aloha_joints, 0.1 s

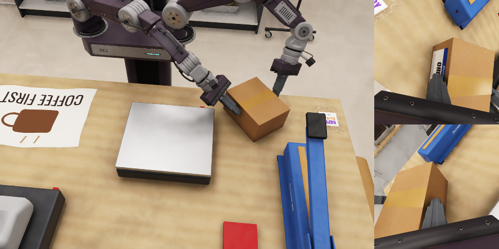R joints -58 70 48 41 19 -23, 387 442 83, 20 72 -66, 77 -53 -34, 0. L joints 74 50 74 31 63 -57, 294 593 86, 42 -18 -89, 47 -79 38, 0. Torso joints 671. Camera 1172 304 1003, -61 -3 -79, -9 100 2
[1.300, 0.875, 1.299, 0.533, 1.097, -0.988, 0.00, -1.011, 1.220, 0.838, 0.714, 0.332, -0.402, 0.00, 0.671]

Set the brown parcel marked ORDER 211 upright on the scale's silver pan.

[1.293, 0.860, 1.315, 0.541, 1.108, -0.986, 0.00, -1.019, 1.218, 0.822, 0.696, 0.342, -0.377, 0.00, 0.671]
